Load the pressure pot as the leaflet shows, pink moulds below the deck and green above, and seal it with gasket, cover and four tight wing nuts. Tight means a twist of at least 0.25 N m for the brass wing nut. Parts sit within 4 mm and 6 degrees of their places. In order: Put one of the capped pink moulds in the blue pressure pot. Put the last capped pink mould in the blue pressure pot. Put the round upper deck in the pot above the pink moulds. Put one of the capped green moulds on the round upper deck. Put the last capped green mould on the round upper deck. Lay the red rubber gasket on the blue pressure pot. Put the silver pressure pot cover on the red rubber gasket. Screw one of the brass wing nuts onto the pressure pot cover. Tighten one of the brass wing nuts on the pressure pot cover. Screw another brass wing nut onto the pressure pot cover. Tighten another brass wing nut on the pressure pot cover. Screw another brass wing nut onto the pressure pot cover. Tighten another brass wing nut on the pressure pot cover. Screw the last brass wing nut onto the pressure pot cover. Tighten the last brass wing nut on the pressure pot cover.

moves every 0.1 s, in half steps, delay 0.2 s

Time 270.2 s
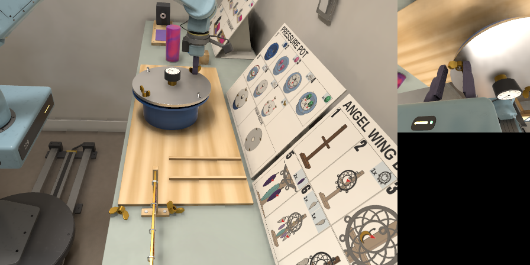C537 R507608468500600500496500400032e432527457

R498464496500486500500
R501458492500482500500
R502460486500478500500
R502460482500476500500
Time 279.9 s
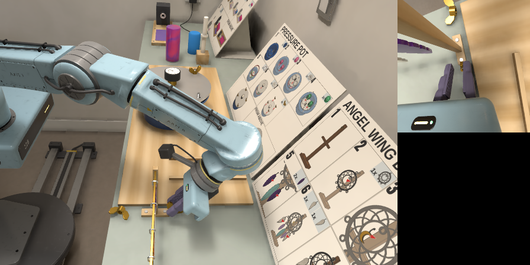C537 R497633360439579495497504600018e453573388

hold
hold
hold
hold
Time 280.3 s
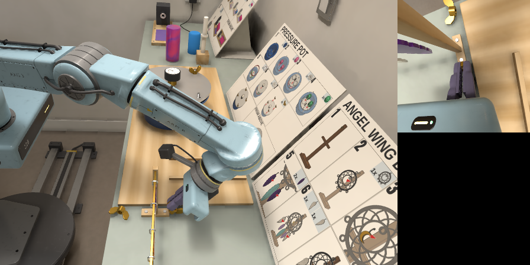C537 R497633360439579496498504600003e453573388

R502496500
R502494500
R504490502
R506484505
R507474509
R507464513
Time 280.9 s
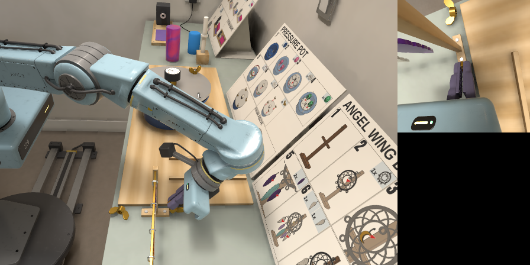C537 R497632360439579496498504600003e454574389

R506452519
R503444525
R503442530500496500500e494458515
R504444533500494498500
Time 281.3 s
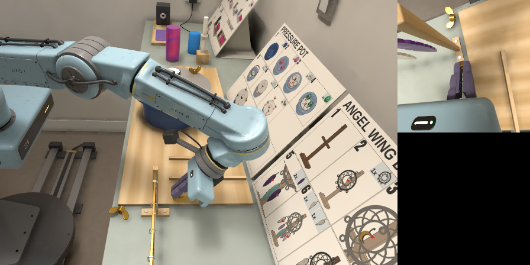C537 R499624363439579495498504600003e454571391

R504450533501490494500
R506458535501486492500
R506466537501480488500
R508474539504476484500
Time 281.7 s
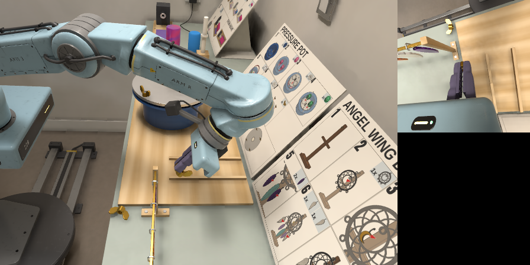C537 R500612369441580493493504600003e452560395

R507476541504472482500
R509478545506470481500
R511478548508470481500
R511478546508472483500
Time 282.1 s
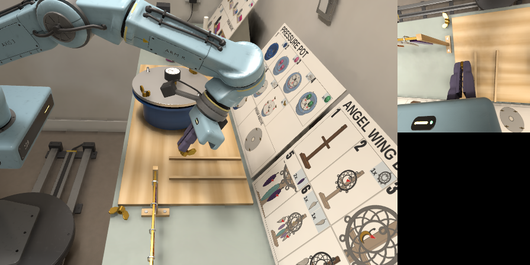C537 R501607377450585486479503598003e447546398

R511478548508470483500
R509478547510470483500e472462499
R509476545512470485500
R509476543512472485500
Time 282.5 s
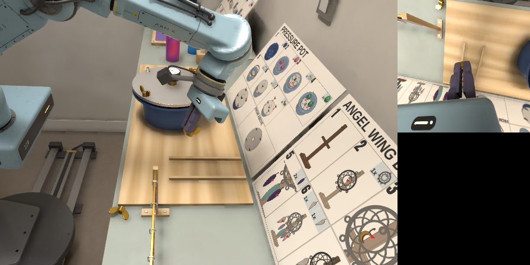C537 R503601388467593481455502589003e440535400

R509476547512470485500
R509476547514470487500
R510480551513470489500
R510480555513472489500
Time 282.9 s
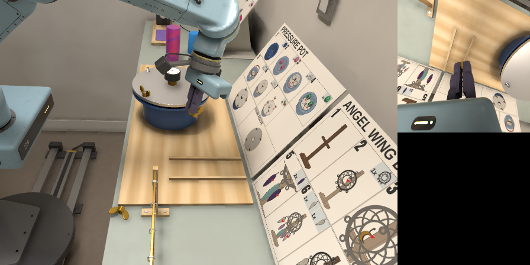C537 R505596398482597484436501577003e435529400

R509486561511472489500
R509490563511472491500
R508492567511472493500
R508494567511472495500e504500504
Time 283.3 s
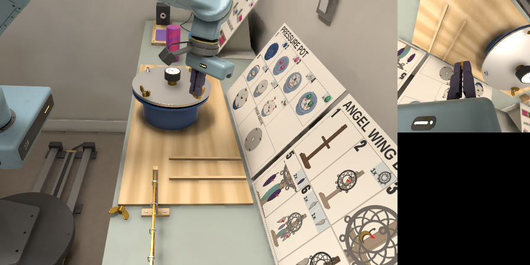C537 R507592410493599490421500561003e432525401

R507498559509474495500
R506506549508476497500
R504512539506478497500
R505518527504482498500
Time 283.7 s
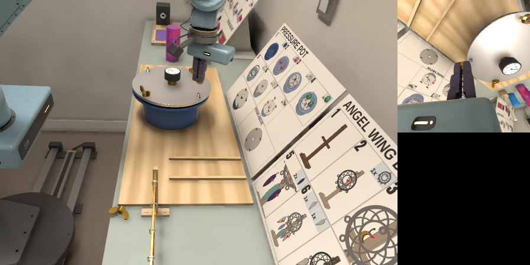C537 R509591425498600497410500543003e432525403

R502520514502486498500
R503520506502490500500
R500514500500494500500
R500510500
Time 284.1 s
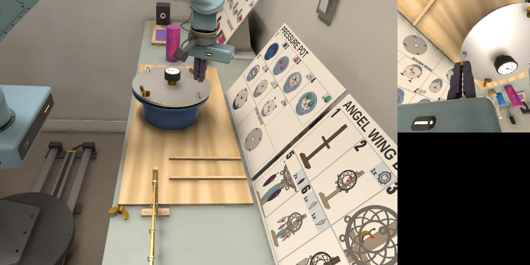C537 R509594431500600500405500531003e434526404

R500504500500498500500
hold
hold
hold
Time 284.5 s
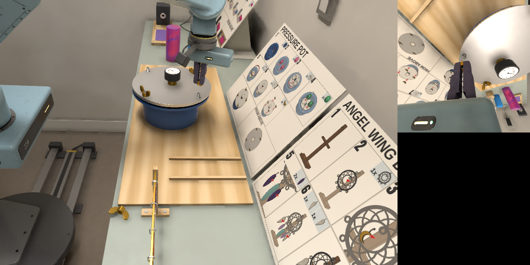C537 R509597431500600500404500527003e435527403

R500502500
R498504500
R498508500
R498510502
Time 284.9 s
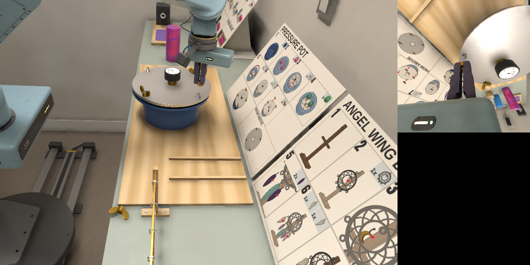C537 R509597431500600500404500526003e435527403

R498512500
R498514500
R500514500
R500512500
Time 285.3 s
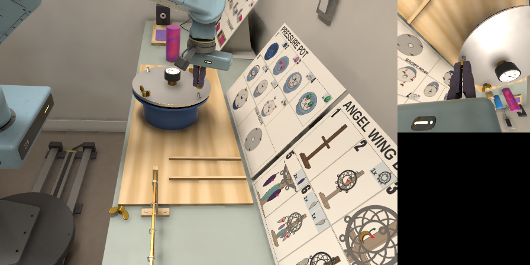C537 R509599431500600500404500526003e435528403

R500510500
R500508500
R500508500
R498510500
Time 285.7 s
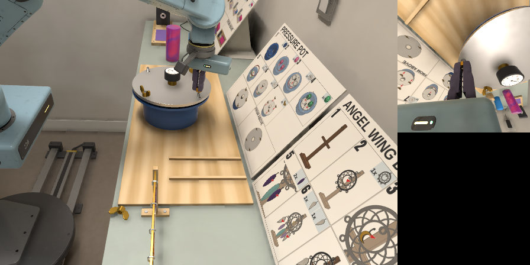C537 R509602431500600500404499526003e436529402

R498510500
R498510502
R500508502
R500508502
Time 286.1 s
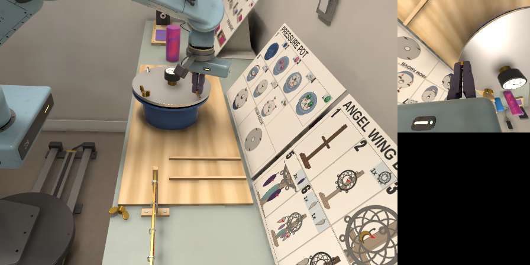C537 R509604431500600500404500527003e436529402

hold
R500502502
hold
hold
R498502502500508500500
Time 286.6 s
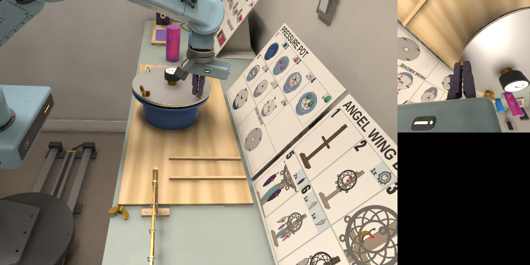C537 R509605431500600500404500527003e437530402

R498502502500516500500
R496502504500526500500
R495502506500534500500
R495502506500536500500e498498502
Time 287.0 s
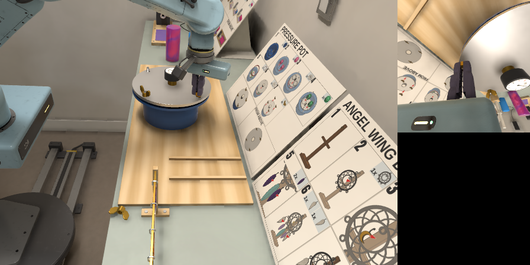C537 R509605431500600500406500534003e436529402

R496502504502536500500
R496502504502536500500
R496502504500536500500
R495502506500538500500
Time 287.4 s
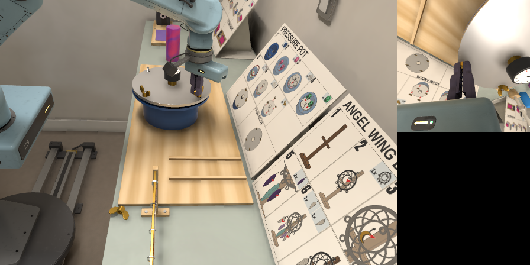C537 R508605432500600500417500555003e436528403

R496502504500538500500
R496502504500536500500
R496502504500536500500
R496502504500536502500
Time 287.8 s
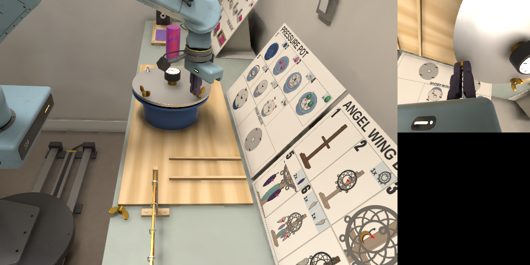C537 R507605432501600500438500578003e435527405

R498502504502538502500
R497502506500538500500
R497502506500536500500
R497502506500536500500
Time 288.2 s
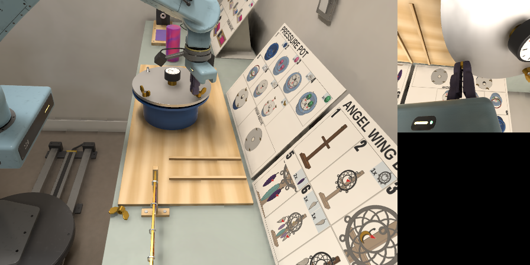C537 R507605433500600501458500591003e435526407

R497502506500538500500e500500504
R497502506500538500500
R497502506502536502500
R499502506502536502500
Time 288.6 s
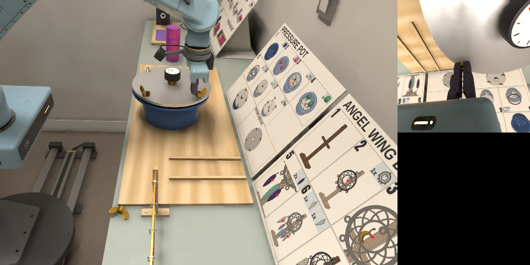C537 R507605434501600500489500599003e434525409

R499502506500538500500
R499502506500538500500
R500502504500536502500
R500502504500536502500
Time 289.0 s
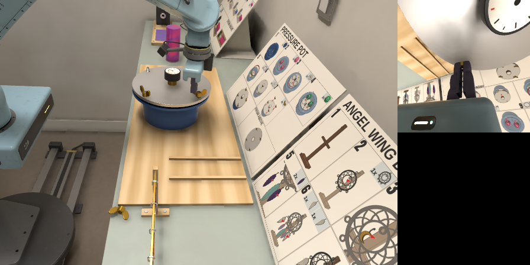C537 R507605435501600500516500599003e434524412

R500502504500538500500
R500500504500536500500
R500500504502536502500
R500500504502538502500
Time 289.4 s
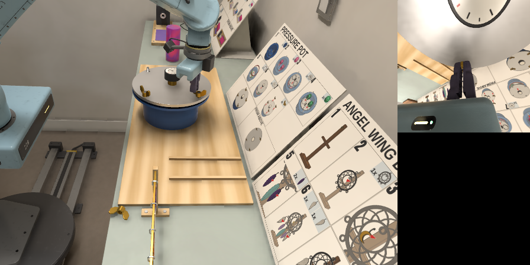C537 R507605436501600500542500591003e434524414

R500500504500536500500
R500500504500530500500
R500500502500522502500
R500500502500512502500
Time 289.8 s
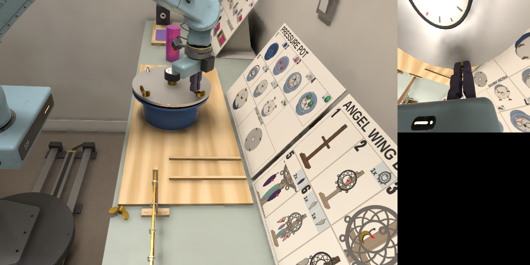C537 R508605437501600500564499577003e434523417

hold
hold
R498500502500508500500
R500502502500516500500
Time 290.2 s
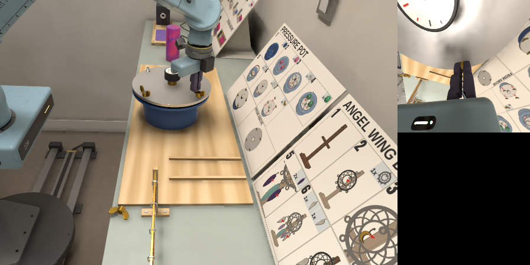C537 R508605437501600500570500571003e434524418

R500502502502526500500
R502502502502532500500
R502502502500536502500e504502504
R502502502500538502500
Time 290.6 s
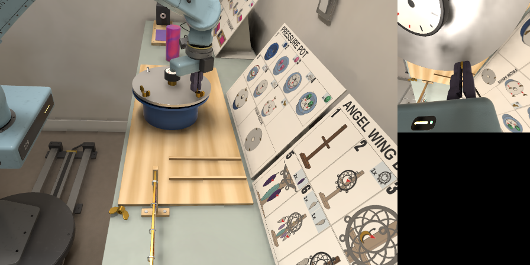C537 R508605437501600500580499561003e434523419

R502500502502538502500
R502500502500538500500
R502500502500536500500
R502500502502536500500
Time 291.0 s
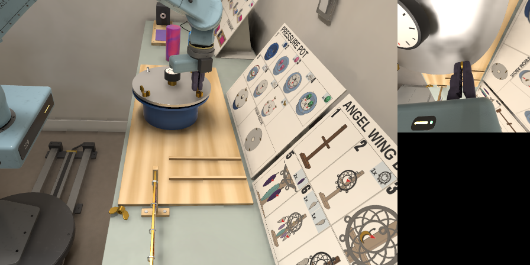C537 R509605438501600500592499540003e435524421

R502500502502538502500
R502500502500538502500
R502500500500538500500
R502500500502536500500
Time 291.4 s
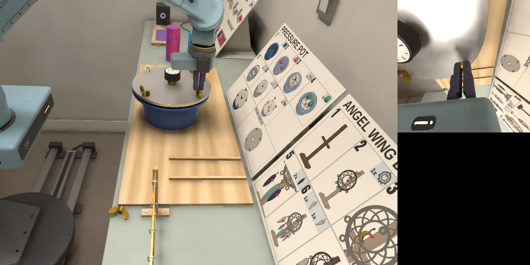C537 R510605438501600500600499510003e435524423

R502500500502536500500
R502500500500538500500
R502500500502538500500
R502500498502536502500
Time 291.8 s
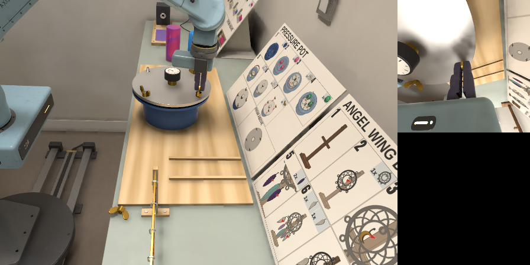C537 R511605438501600499598499482003e436524426

R502500498500538502500e504504502
R502500498500538500500
R500500498502536500500
R500500498500538500500
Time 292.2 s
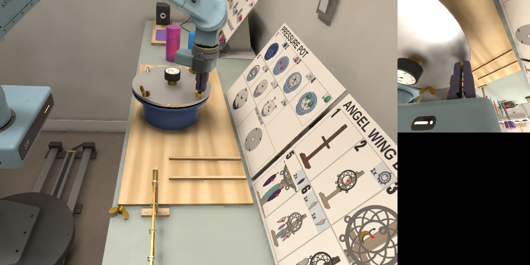C537 R512605437500600499590499456003e436525427

R500500498500538500500
R500500498502538500500
R500500498502536500500
R500500496500536500500
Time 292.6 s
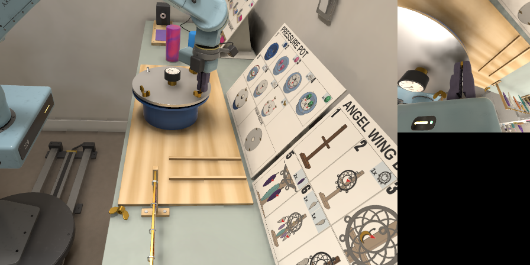C537 R513605437501600499577499436003e436525429

R498500496500538500500
R498500498502538500500
R498500498502538502500
R498500498500536502500
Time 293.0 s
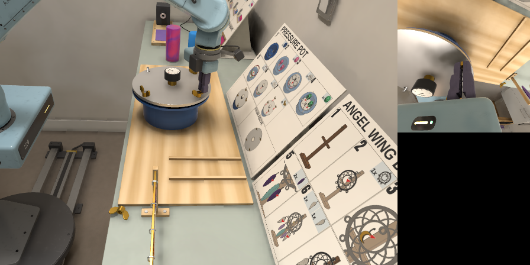C537 R513605436501600499553499415003e437525431

R498500498500530500500
R498500500500520500500
R496500500500512500500
hold
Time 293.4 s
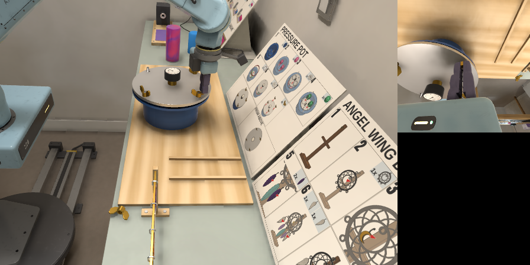C537 R514605435501600499534499406003e437526433

hold
R496500502502500502524
hold
hold
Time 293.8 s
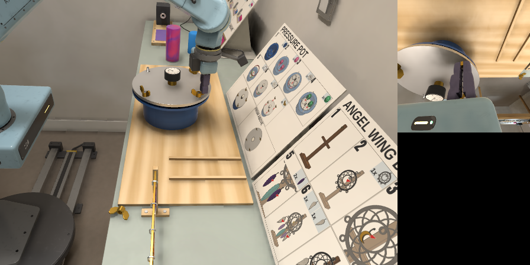C537 R514605435501600499528499404003e437525433

hold
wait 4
R500496502
R500492500
R500482498
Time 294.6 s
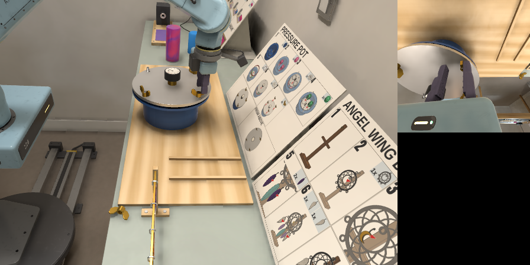C537 R513605435500600500528500404030e437526433

R500472498
R500470498
R502478500500492500500
R502488500500456500500e498498482
